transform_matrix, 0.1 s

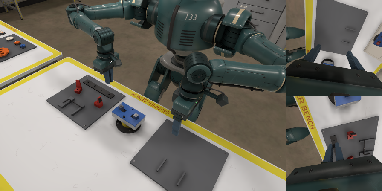R 363 -171 916, 0 0 -100, 100 0 0, 9. L 429 225 982, 1 0 -100, 100 0 1, 85. Base. Camera 825 345 1459, -60 -42 -68, -59 80 3
right matrix: 0.001 1.000 0.004 0.363 1.000 -0.001 0.004 -0.171 0.004 0.004 -1.000 0.916; gripper: 0.009
left matrix: -0.003 1.000 0.007 0.429 1.000 0.003 0.002 0.225 0.002 0.007 -1.000 0.982; gripper: 0.085
base: 0.000 0.000 0.000

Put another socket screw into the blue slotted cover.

right matrix: 0.001 1.000 0.006 0.372 1.000 -0.001 0.005 -0.134 0.005 0.006 -1.000 0.919; gripper: 0.001
left matrix: -0.003 1.000 0.006 0.429 1.000 0.003 0.001 0.225 0.001 0.006 -1.000 0.982
